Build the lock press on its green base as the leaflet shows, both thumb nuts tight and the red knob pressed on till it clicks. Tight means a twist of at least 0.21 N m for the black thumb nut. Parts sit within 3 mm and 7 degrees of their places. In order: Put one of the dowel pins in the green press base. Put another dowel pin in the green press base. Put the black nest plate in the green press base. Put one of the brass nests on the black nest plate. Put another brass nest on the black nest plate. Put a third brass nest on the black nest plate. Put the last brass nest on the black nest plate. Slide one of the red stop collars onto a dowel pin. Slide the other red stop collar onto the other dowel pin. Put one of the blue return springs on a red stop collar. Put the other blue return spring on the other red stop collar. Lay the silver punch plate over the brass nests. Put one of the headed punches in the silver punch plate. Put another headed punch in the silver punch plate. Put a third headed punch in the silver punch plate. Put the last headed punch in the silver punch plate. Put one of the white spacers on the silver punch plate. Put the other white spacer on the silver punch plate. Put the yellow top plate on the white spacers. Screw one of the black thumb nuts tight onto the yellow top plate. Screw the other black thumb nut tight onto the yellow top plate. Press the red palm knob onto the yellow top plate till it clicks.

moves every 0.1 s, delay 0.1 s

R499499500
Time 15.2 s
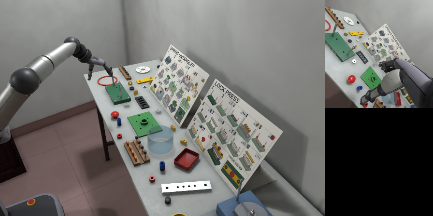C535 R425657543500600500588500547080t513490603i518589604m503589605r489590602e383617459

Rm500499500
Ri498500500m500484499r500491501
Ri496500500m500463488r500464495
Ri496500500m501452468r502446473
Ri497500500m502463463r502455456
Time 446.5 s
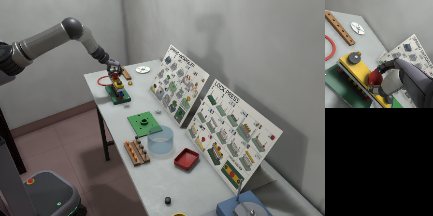C535 R431690607501600497591500541034t512514604i520561605m505562604r492536547e405599539

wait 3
R498498500
R498497500
R498496500
R498495500
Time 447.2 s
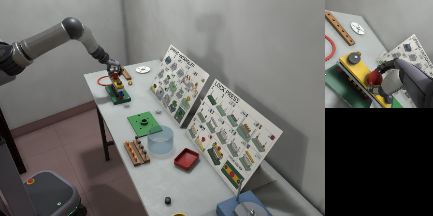C535 R431690607501600497591500541034t512514604i520561605m505562605r492536547e405598539

hold
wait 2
R498498499
hold
hold
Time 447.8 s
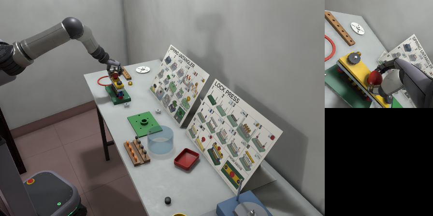C535 R431690607501600497591500541035t512514604i520561605m505562605r492536547e405598539

hold
Rt501518496i499492498m501491497
Rt500503500i500499500m500498500
Rt500499500i500501500m500501500
Rt500497500i500502500m499502500
R498499500t500497500i500503500m500503500
Rt500494500i500506500m500506500r500499501
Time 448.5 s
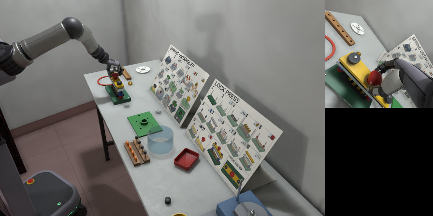C535 R431689607501600498591500541042t512511604i520564605m505566605r492536547e405598539

Rt500488500i500515500m500515500r500499504
Rm500512500r500497505
Rr500498506
Rm501502500r500499505
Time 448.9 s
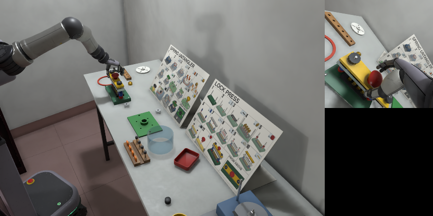C535 R431689607501600498591500541065t512500604i520578606m505578605r492534551e405598539

Rt501500500
hold
R498493499r500500501
R497479498r500500501
R492465492
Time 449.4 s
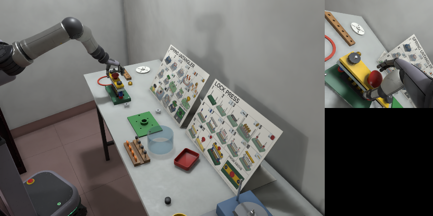C535 R431689607501600498591500541066t513500604i520579605m506578605r492534555e405597538

R480459480
R470460469
R466466464
R470474469
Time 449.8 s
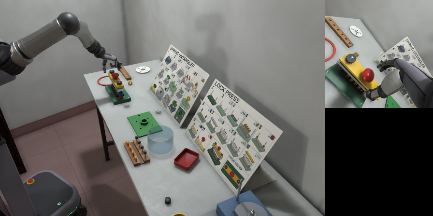C535 R425677601501600498591500541066t513500604i520579605m506578605r492534555e403588528

R480484480
hold
hold
hold
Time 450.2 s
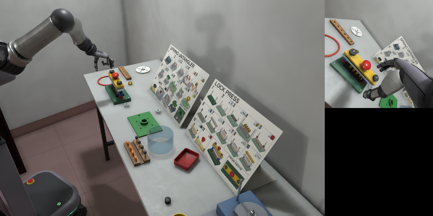C535 R419672594501600498591500541066t513500604i520579605m506578605r492534555e403585523

hold
hold
hold
hold
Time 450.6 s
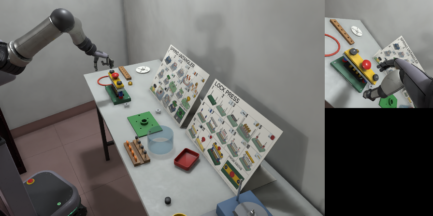C535 R419672594501600498591500541066t513500604i520579605m506578605r492534555e403585523

hold
hold
hold
hold
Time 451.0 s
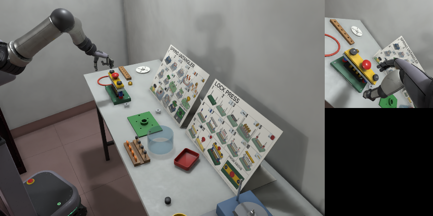C535 R419672594501600498591500541066t513500604i520579605m506578605r492534555e403585523

done
